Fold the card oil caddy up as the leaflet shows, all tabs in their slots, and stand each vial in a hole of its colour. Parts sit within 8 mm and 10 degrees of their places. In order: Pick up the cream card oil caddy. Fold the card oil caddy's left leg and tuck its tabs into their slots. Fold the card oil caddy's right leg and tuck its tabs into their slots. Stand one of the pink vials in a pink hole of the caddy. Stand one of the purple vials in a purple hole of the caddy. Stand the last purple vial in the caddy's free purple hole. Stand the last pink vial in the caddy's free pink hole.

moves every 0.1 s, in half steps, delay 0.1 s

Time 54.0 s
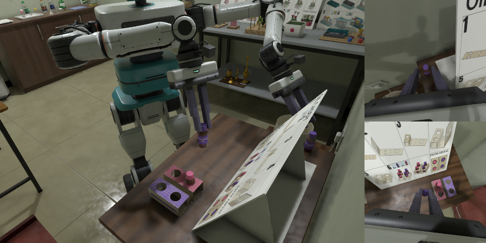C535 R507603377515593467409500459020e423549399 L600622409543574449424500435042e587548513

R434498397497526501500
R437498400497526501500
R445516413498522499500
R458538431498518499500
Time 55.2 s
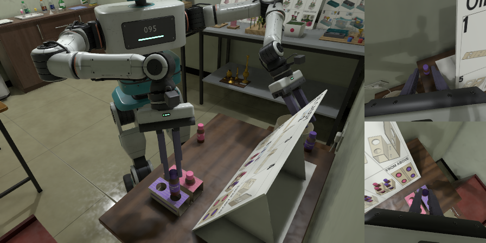C535 R490615350507593463402500482020e414555397 L600622409543574449424500435042e587548513

R500544500 L515528480
R499546502 L515526480
R499548502 L512520483501502498500
R500546500501500498523 L508516488501502498460
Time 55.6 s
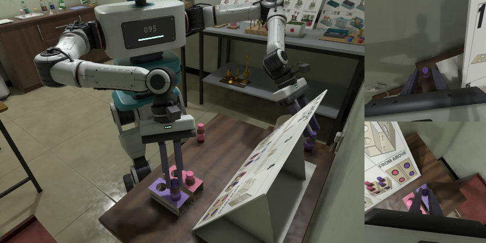C535 R491625350506593463402500482020e414560396 L603628405543574449424500435042e586550508

R500528500 L504510495500500500460
R500508500500500500500 L503502499500500500460
hold
R500500500
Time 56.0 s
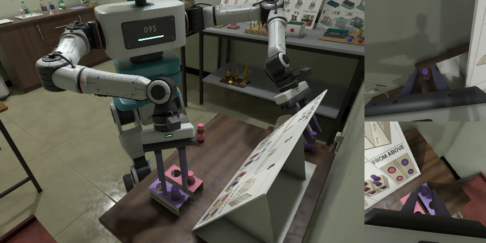C535 R491630350507593463402500482043e414563396 L604630403543574449423501436028e586551507

L500500500500500500472
hold
hold
R499496502 L500496500
R499474510 L500470500
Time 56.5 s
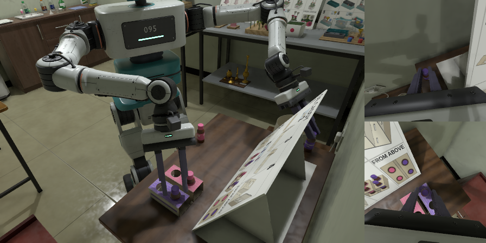C535 R491630350507593463402500482043e414563396 L604630403543574449423501436020e586551507

R493450519 L497438501499498502500
R474436519 L489418507
R453436513 L473418516500502500500e499466527
R427444498 L441446535e500476530
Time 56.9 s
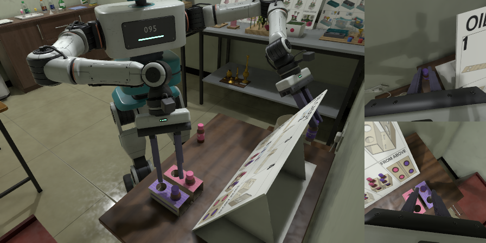C535 R487619354507592463402500482043e410558396 L602616404543575449424500435020e586547510

R408454485 L411478550500502500500e502488530
R399462480 L394496550500504500500e500492517
R397462479 L387500539502508501500
R398462482 L383500514502512501500
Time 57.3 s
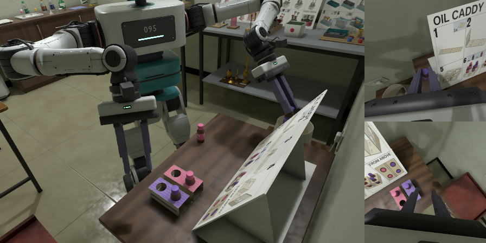C535 R466609351507592463402501482043e392553397 L582611415541574447422500438020e586543516

R401462480 L380500486502516501500
R407466481 L385502458504520501500
R421470483 L392500439503524503500e465478412
R454484492 L395500432501524503500e462478415
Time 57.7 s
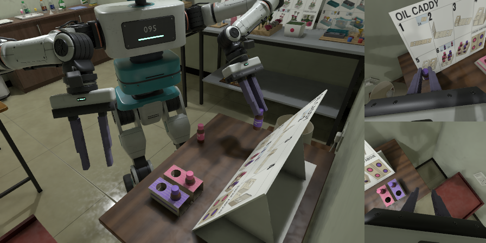C535 R445601347508592463402501482043e374552401 L557611410534576444414501449020e583540504

L395496430501524503500e457486417
R500500500499500502500 L397498430501524503500e455494423
L398498429499526502500e453498429
L398496429497526501500e448500431
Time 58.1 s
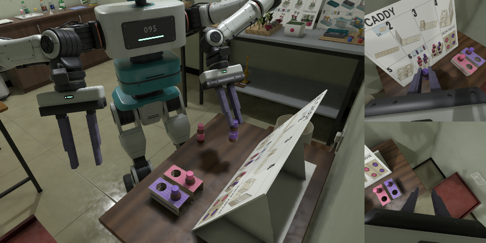C535 R441599346507593463402500482043e370552403 L534610394523577440406500465020e573536485

L397496430497524501500
L397496430498524499500
L397496430498526499500
L397496430496526501500
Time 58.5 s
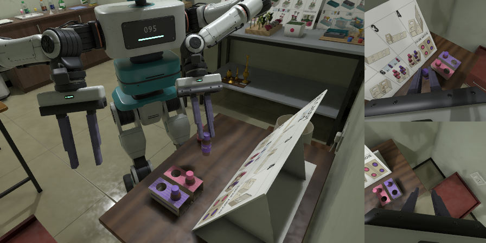C535 R441599346507592463402500482043e370552403 L510610379511577437401500483020e560537470

L398496429496524501500
L398496429496524501500
L405500433496524501500
L432518453496518501500
